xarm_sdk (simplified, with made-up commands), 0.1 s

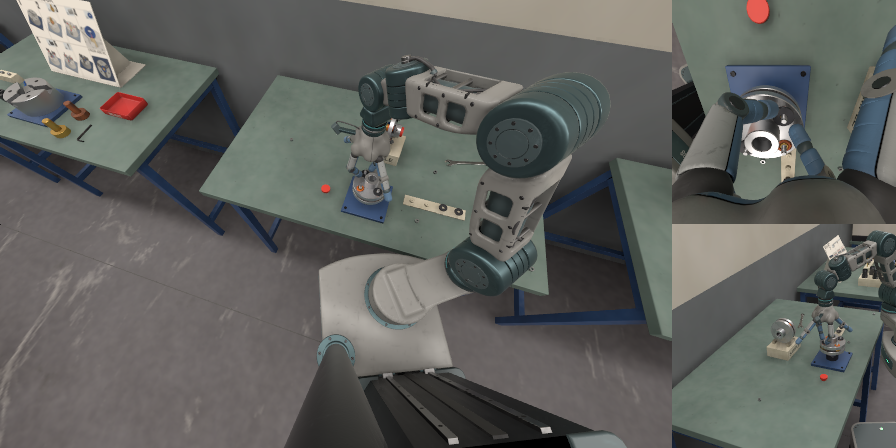R 434 27 122, 0 0 -100, 38 -93 0, 25, tips 0 -22 157, 124 0 138, 0 22 158, -124 0 138. Base. Camera 0 158 684, 42 -4 -91, -9 -100 0
arm.set_servo_cartesian([434.4, 27.2, 122.0, 180.0, 0.1, 22.3])
arm.set_gripper_position(132)
arm.move_thumb(0.0, -22.0, 157.4)
arm.move_index(124.1, 0.0, 138.1)
arm.move_middle(0.0, 21.9, 157.8)
arm.move_ring(-123.7, 0.0, 138.4)
base.move(0.0, 0.0, 0.0)

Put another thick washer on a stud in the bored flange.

arm.set_servo_cartesian([434.6, 27.3, 137.9, 180.0, 0.1, 22.3])
arm.set_gripper_position(204)
arm.move_thumb(0.0, -28.8, 157.4)
arm.move_index(124.1, 0.0, 138.3)
arm.move_middle(0.0, 28.7, 157.8)
arm.move_ring(-123.7, 0.0, 137.7)
base.move(0.2, 0.0, 0.0)
